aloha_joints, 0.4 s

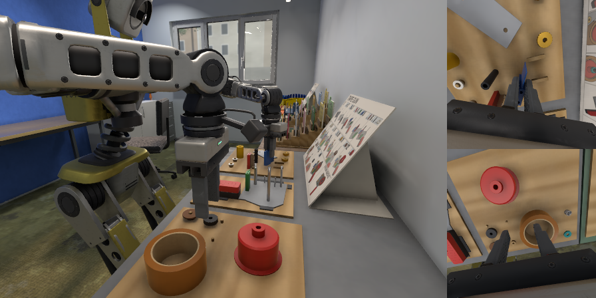R joints 95 61 -99 111 -89 85 -131, 410 -267 123, 0 0 -100, 1 -100 0, 44. L joints 72 50 -82 97 -102 86 -69, 458 239 50, 0 0 -100, 89 -45 0, 11. Torso joints 380. Base. Camera 542 -583 323, -29 91 -30, 95 30 -2
[1.257, 0.867, -1.430, 1.698, -1.788, 1.496, -1.211, 0.10, 1.661, 1.070, -1.727, 1.946, -1.560, 1.484, -2.281, 0.40, 0.380, 0.000, 0.000, 0.000]

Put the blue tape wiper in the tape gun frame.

[1.335, 0.724, -1.392, 1.660, -1.746, 1.609, -0.965, 0.00, 1.661, 1.070, -1.727, 1.945, -1.560, 1.484, -2.281, 0.40, 0.380, 0.000, 0.000, 0.000]
